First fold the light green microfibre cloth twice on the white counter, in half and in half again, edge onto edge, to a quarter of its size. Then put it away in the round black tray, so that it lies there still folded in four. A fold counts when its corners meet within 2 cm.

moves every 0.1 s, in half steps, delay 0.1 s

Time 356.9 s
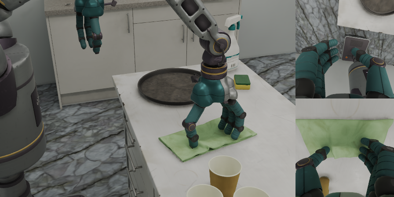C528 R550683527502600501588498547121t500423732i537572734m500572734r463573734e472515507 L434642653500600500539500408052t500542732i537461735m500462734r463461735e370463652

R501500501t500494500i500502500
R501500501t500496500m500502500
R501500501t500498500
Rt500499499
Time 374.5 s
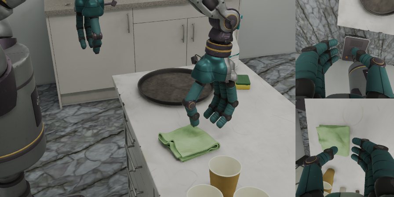C528 R544671531486599492585516550054t500458732i537540735m500540735r463540735e473516515 L434642653500600500539500408052t500542732i537461735m500462734r463461735e369463652

R501562499500496497500
R499546499
R497528500
R497514500
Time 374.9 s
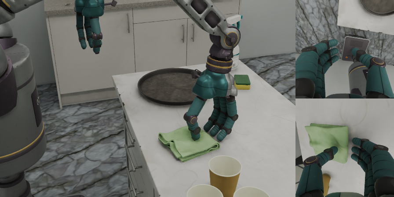C528 R545683530486599492584517552053t500458732i537539734m500539734r463539734e475522516 L435642653500600500539500408052t500542732i537461735m500462734r463461735e369463652

R496508498
R497502500i500503501m500503501r500503501
hold
hold
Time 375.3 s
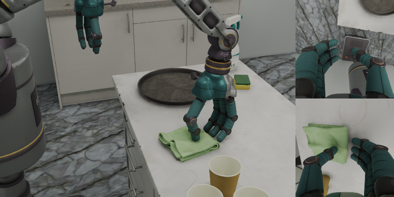C528 R545683531487599492584515552053t500457732i537538734m500538734r463538734e475522515 L434642653500600500539500408052t500542732i537461735m500462734r463461735e370463652

R497502500i500503501m500504501r500504501
Ri500504501
Rr500504501
Rm500504501r500504501
Rt500503500i500500501m500500501r500499501
R496502498t500505500i500496501m500496501r500496501
R495500497t500505500m500496500r500496500
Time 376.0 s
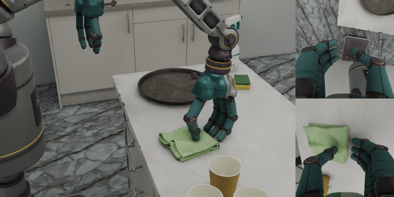C528 R545683531487599492584515552051t500459732i537538735m500538735r463538735e475522515 L434642653500600500539500408052t500542732i537461735m500462734r463461735e370463652

R490500495t500505500i500495500m500495500r500494500
R489500494t500505500i500494500m500494500r500494500
R489500494t500505500i500495500r500495500
R489498494t500505500i500495500m500495500r500494500
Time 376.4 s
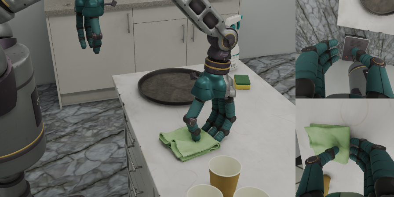C528 R544683530487599492584515552039t500465732i537531735m500531735r463531735e475521515 L434642653500600500539500408052t500542732i537461735m500462734r463461735e369463652

R490498495t500505500i500495500m500495500r500494500
R490500495t500504500i500495500m500495500r500494500
R489500494t500504501i500495500m500495500r500494500
R489498494t500504501i500495500m500494500r500494500
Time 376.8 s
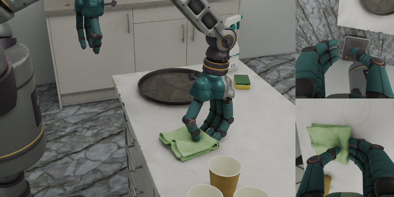C528 R542683529487599492584516552028t500470731i537526735m500526735r463524735e474520515 L434642653500600500539500408052t500542732i537461735m500462734r463461735e369463652

R489498494t500504501i500494500m500494500r500494500
R489500494t500505500i500494500m500494500r500494500
R489500494t500505500i500494500m500494500r500494500
R489500494t500504501i500494500m500494500r500494500
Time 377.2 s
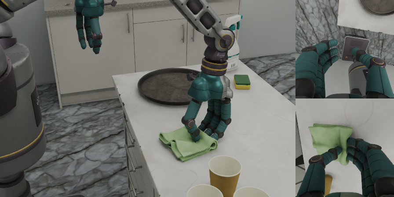C528 R541683528487599492584516552015t500477731i537519735m500520735r463517735e474519514 L434642653500600500539500408052t500542732i537461735m500462734r463461735e370463652

R489500494t500504500i500494499m500494499r500494499
R489500494t500504500i500494499m500493499r500494499
Rt500505500i500494500m500497499r500494500
Rt500501500r500495500
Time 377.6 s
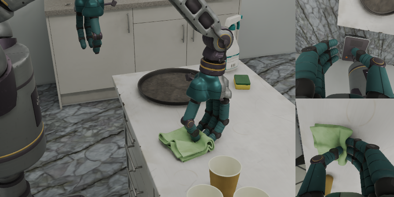C528 R540682527487599492584515552010t500479732i537513735m500518736r463511735e473518513 L434642653500600500539500408052t500542732i537461735m500462734r463461735e370463652

Rt500499500i500495500r500494500
R496502498i500493499
Rt500501500i500497499r500498499
Rt500505498m500496498r500498498
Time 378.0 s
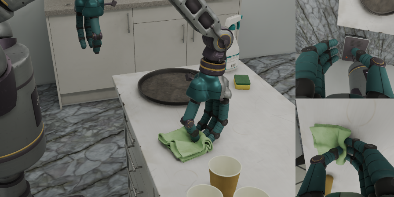C528 R540682527487599492584516552011t500479732i537509735m500518735r463508735e473518513 L434642653500600500539500408052t500542732i537461735m500462734r463461735e370463652

Rt500509497i500497498m500494498r500496498
Rt500511496i500496498m500493497r500495498
hold
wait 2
R500492503506498492500m500493498
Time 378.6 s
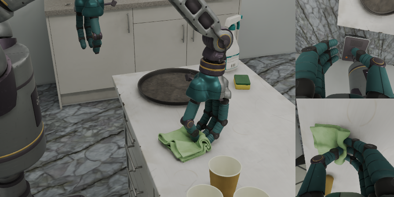C528 R539683527487599492584516552009t500480732i537508734m500518735r463506734e473518513 L434642653500600500539500408052t500542732i537461735m500462734r463461735e370463652

R502486506511496482500
R505478512522490467500
R503474519529482458500
R500470521534478457500
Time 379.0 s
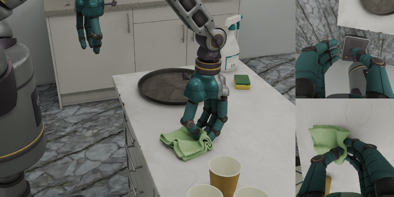C528 R541680530502600501582498557009t500481731i537507734m500518735r463505734e467507504 L435642653500600500539500408052t500542732i537461735m500462734r463461735e370463652

R497472524536476460500
R499476525533474468500e476502371
R500478527527470476500e485524377
R502480533524468482500e491542379
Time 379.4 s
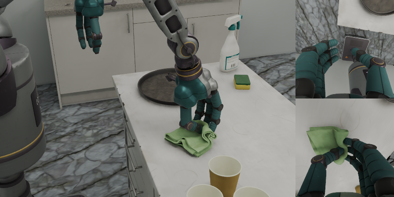C528 R542676535525594522568467565008t500482731i537507734m500519736r463505734e462502488 L434642653500600500539500408052t500542732i537461735m500462734r463461735e370463652

R502484547519458488500e501558392
R500488569512446495500i500498499e516572422
R498492588506442500500e529576458
R495496593503444500500e536572487
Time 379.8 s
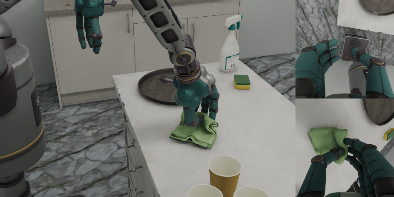C528 R542673548521589541539454580008t500483731i537507733m500519736r463505734e464513470 L434642652500600500539500408052t500542732i537461735m500462734r463461735e369463652

R492498593504450499500e538562509 L497498503
R487498594504458499500e535554525
R486496596503466500500e533546535
R485496594501472499500e531538544 L497498500
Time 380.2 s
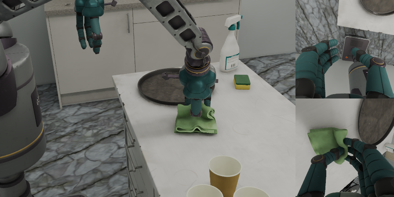C528 R540673568505589546510454588008t500483731i537506733m500519736r463504734e470524475 L434642653500600500539500408052t500542732i537461735m500462734r463461735e369463652

R485494594503476497500
R482496591503480497500 L499498499
R480496592501484499500
R480496592501486499500
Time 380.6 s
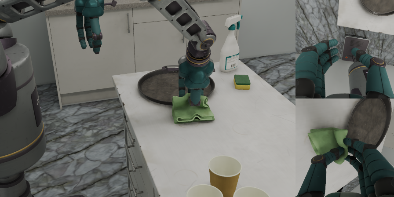C528 R536673587497588547495453588008t500483731i537506733m500519736r463504733e475528486 L435642652500600500539500408052t500542732i537461735m500462734r463461735e369463652

R479496594501488499500
R479496594500490497500
R479496594500492497500
R478496592501494499500
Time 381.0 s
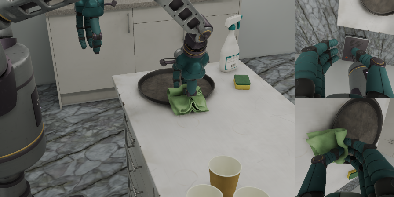C528 R532673606493588546487453587008t500483731i537506733m500519736r463504733e479531499 L434642652500600500539500408052t500542732i537461735m500462734r463461735e369463652

R478500589496494498500
R478506589488494495500
R478510587474496491500e491492647 L497496500
R478512578461498489500e483500665
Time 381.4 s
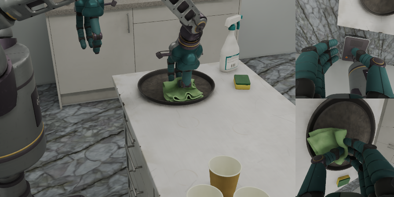C528 R528675625491591541483458589008t500483731i537506733m500519736r463504733e479531521 L434642652500600500539500408052t500542732i537461735m500462734r463461735e369463652

R480510571450498489500e474518673
R484512563446498487500e469542675
R487510560447498486500e457556675
R489508545458500486500e456554649
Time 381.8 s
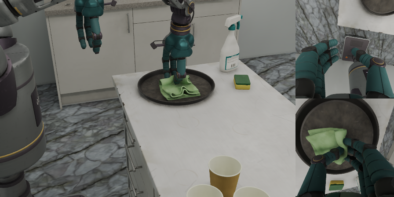C528 R525679638496600508479491597008t500482731i537506733m500518735r463504733e473538554 L434642653501600500539500408052t500542732i537461735m500462734r463461735e369463652

R491504529471500488500e460542608
R497502508485500492500e477526555
L499496493
R500496494
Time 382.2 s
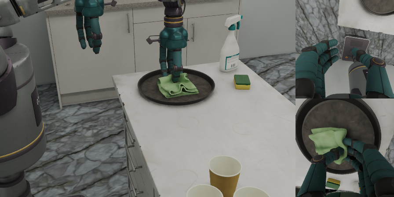C528 R524680643501599490479510597008t500482731i537506733m500518735r463504733e467543568 L434642653500600500539500408052t500542732i537461735m500462734r463461735e369463652

hold
hold
R499498499 L497496500
R499496499t500504498i500502500m500495498r500502500 L499496499
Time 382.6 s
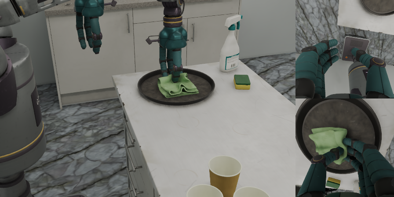C528 R524680643502599490479510597008t500482731i537506733m500518735r463504733e467543568 L434642653500600500539500408052t500542732i537461735m500462734r463461735e369463652

R497496500t500493500i500515502m500505499r500515502
R497494505t500481500i500523501m500517499r500527501
R495494510t500477501i500529501m500518499r500522500
R494492511t500479501i500519500m500516500r500518500
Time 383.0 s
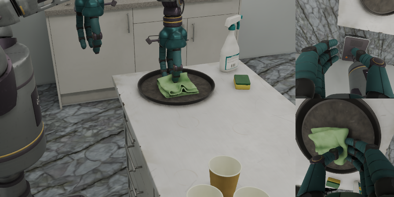C528 R524680644502599490479510597027t500472731i537522734m500528734r463522734e467543569 L434642653500600500539500408052t500542732i537461735m500462734r463461735e370463652

R495494507i500512500m500508500r500513500
R497484503t500496500
R499468499
R500446494t500502500
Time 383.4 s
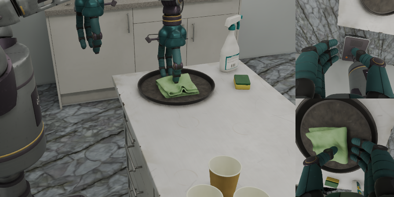C528 R523678646502599490479510597054t500457732i537538734m500539734r463537734e466542569 L434642653500600500539500408052t500542732i537461735m500462734r463461735e369463652

R501428486500502500500
R501432480501518499500
R501456480501544499500
R501480477503562500500
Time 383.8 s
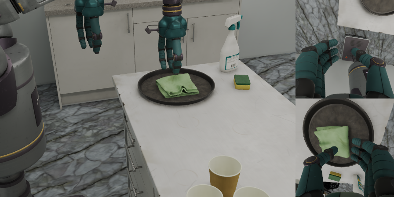C528 R524666644502600491488509599053t500458732i537539734m500539734r463538734e465533565 L434642653500600500539500408052t500542732i537461735m500462734r463461735e370463652

R504488478504566499500
R506488473504566499500
R505484469504566499500
R503486468504566499500
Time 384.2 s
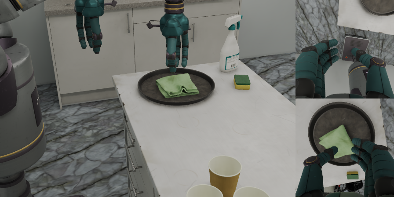C528 R525664640500600493536506593052t500459732i537539734m500539734r463538734e465528562 L434642653500600500539500408052t500542732i537461735m500462734r463461735e370463652

R503486468504566499500e504486480
R503488470504564499500
R503488468504564499500
R505488469504564499500
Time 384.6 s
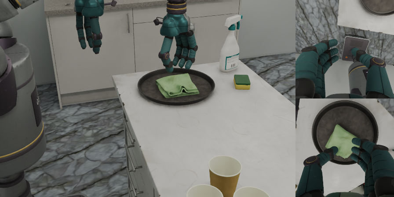C528 R526662634499600497575503566052t500459732i537539734m500539734r463538734e464521558 L434642653500600500539499408052t500542732i537461735m500462734r463461735e369463652

R503488470504562499500
R501490475504552499500
R501490483501536499500
R501494489500518500500
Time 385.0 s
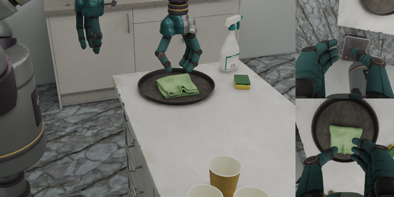C528 R527661628500600500596500529052t500459732i537539734m500539734r463538734e462516556 L434642653500600500539500408052t500542732i537461735m500462734r463461735e369463652

R499496496500506500500
hold
hold
hold
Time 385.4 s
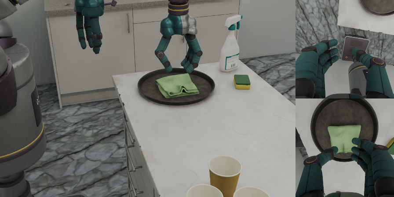C528 R527660628500600500597500524052t500459732i537539734m500539734r463538734e462516556 L434642653500600500539500408052t500542732i537461735m500462734r463461735e369463652

hold
R499498496t500503500i500498500m500498500r500498500
R499504490500496500500t500505500i500492500m500492500r500496500
R501514480500492500500t500505500i500496500m500495500
R503528470501486499500t500505500i500496500m500495500r500496500
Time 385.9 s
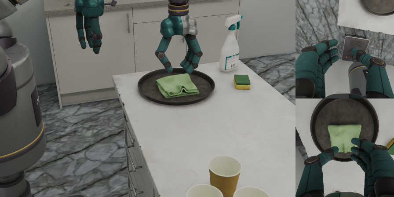C528 R527662626500600500596500527043t500462732i537534734m500534734r463535734e463516555 L434642653500600500539500408052t500542732i537461735m500462734r463461735e369463652

R505536463501484499500t500505500i500496500m500496500r500496500
R505542461501482499500t500504500r500496500
R505542463500482497500t500501500i500501500m500501500r500501500
R501546475500488497500t500503499i500499500m500499500r500499500
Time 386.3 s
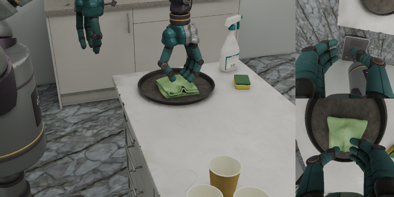C528 R529671619501600500592499539036t500467732i537531734m500531734r463532734e466519551 L434642653500600500539500408052t500542732i537461735m500462734r463461735e369463652

R502548485t500501500
R499540493t500502500i500499500m500499500r500499500
R500526497501500499500t500504499i500498500m500498500r500498500
R497510497t500508498i500497499m500496499r500497499
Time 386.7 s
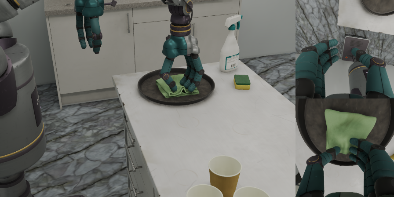C528 R529680618501600500591499541033t500469731i537530734m500530734r463531734e468524552 L434642653500600500539500408052t500542732i537461735m500462734r463461735e369463652

R496500496i500496499r500496499
hold
Rt500501500i500499500r500499500
Rt500499501r500500501
Rt500498501i500500501m500500501
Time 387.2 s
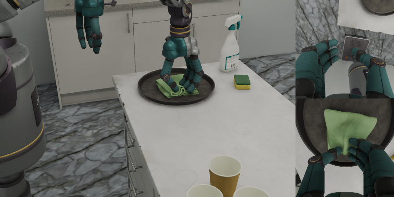C528 R529680618502600501591498541025t500474731i537527734m500527734r463529734e468523551 L434642653500600500539500408052t500542732i537461735m500462734r463461735e369463652

Rt500498501r500501501
Rt500498501
hold
R497498497t500494501i500504500m500504500r500503500
R496498496t500488501i500509500m500510500r500508500
R493498495t500484501i500513500m500513500r500511500
R493498495t500486501i500512501m500512501
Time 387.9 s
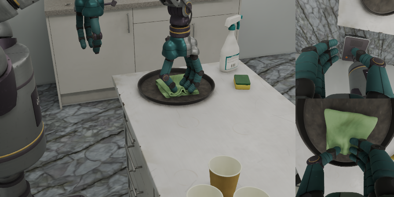C528 R529680617502600501591498541041t500465731i537534734m500534734r463535734e468523551 L434642653500600500539500408052t500542732i537461735m500462734r463461735e369463652

R495498497t500488501i500510501m500510501r500506500
R495498497t500491500i500507501m500507501
R493498495t500492500m500506500r500501500
R492498494
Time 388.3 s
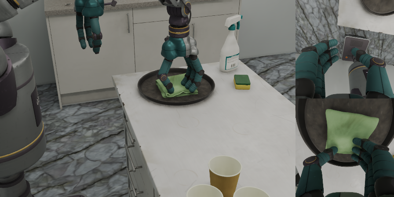C528 R528680617502600501591498541057t500457731i537542734m500542734r463541734e468522551 L434642653500600500539500408052t500542732i537461735m500462734r463461735e369463652

R493500495t500497500i500502500m500502500
R493500495t500504500i500498500m500497500r500498500
Rt500508499i500495499m500495499r500497499
Rt500509499i500494499m500494499r500496499
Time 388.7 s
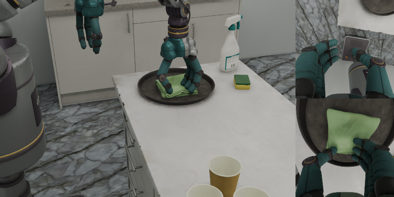C528 R527680617502600501591498541057t500457731i537542734m500542734r463540734e467522551 L434642653500600500539500408052t500542732i537461735m500462734r463461735e369463652

hold
Rm500497500r500497500
Rt500501500i500498500
Rt500499501m500499501r500499501
Rt500498501i500500501
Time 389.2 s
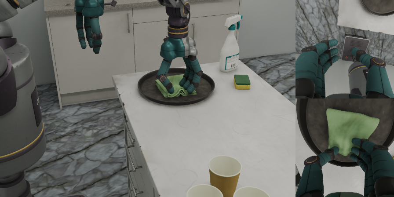C528 R527680617502600501591498541047t500462731i537538734m500538734r463536734e467522551 L434642653500600500539500408052t500542732i537461735m500462734r463461735e369463652

R499498499499500501500
R499500499
R499502499498500504500i500499500
R499502499498500507500
R499500499498500507500
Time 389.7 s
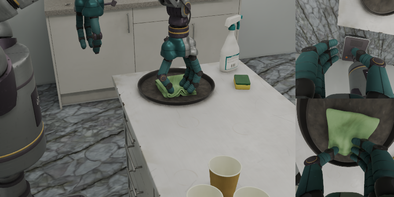C528 R527680617500600500591500541048t500462731i537537734m500538734r463536734e468524551 L434642653500600500539500408052t500542732i537461735m500462734r463461735e369463652

R497500497497500505500t500498501
R497500497
hold
hold
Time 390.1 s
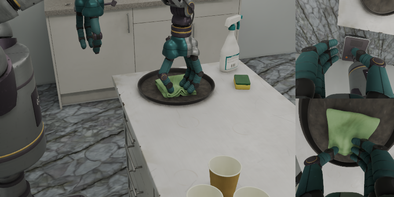C528 R527680617497600498591504541049t500461731i537537734m500538734r463536734e469526552 L434642653500600500539500408052t500542732i537461735m500462734r463461735e369463652

Rr500501500
R496502496500500500500t500496500i500503500m500503500r500504500
R493502495t500491500i500509500m500509500r500510500
Rt500487500i500512500m500512500r500513500
R493500495t500488500i500512501m500512501
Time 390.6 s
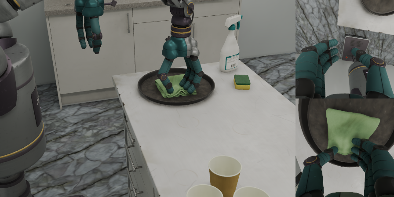C528 R527680617497600499591503541057t500456731i537541734m500541734r463542734e469525552 L434642653500600500539500408052t500542732i537461735m500462734r463461735e369463652

R495500494500500500500t500490500i500510501m500510501r500506500
Rt500492501i500509501m500508501
R498500494i500508501m500508501
R496502496i500507501
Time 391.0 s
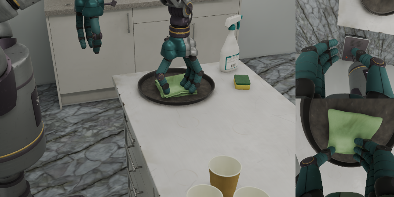C528 R526680616497600499591503541075t500446732i537549734m500549734r463550734e469524551 L434642653500600500539500408052t500542732i537461735m500462734r463461735e369463652

R496500496i500506501
R496500496t500502500i500501501m500500501r500499500
R496500496500500500500t500506499i500497500m500497500r500497500
Rt500510498i500495499m500495499r500495499
